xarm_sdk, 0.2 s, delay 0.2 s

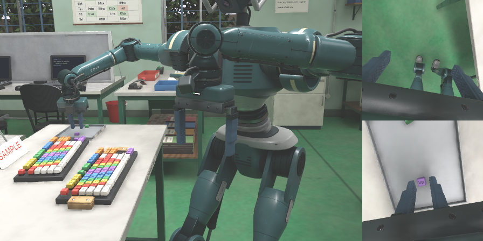R 238 -643 846, -21 -14 -97, -58 82 0, 25. L 509 193 998, 0 0 -100, 0 -100 0, 110. Base. Camera 1074 595 1224, -75 -61 -25, -63 78 -2
right.set_servo_cartesian([238.4, -643.2, 845.6, 179.9, -14.5, -144.7])
right.set_gripper_position(195)
left.set_servo_cartesian([509.3, 193.1, 998.4, 180.0, 0.0, 0.1])
left.set_gripper_position(850)
base.move(0.0, 0.0, 0.0)

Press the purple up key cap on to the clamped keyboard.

right.set_servo_cartesian([238.6, -645.0, 840.4, 180.1, -14.6, -144.7])
left.set_servo_cartesian([509.3, 193.1, 998.3, 180.0, 0.0, 0.1])
base.move(-0.1, 0.2, 0.0)
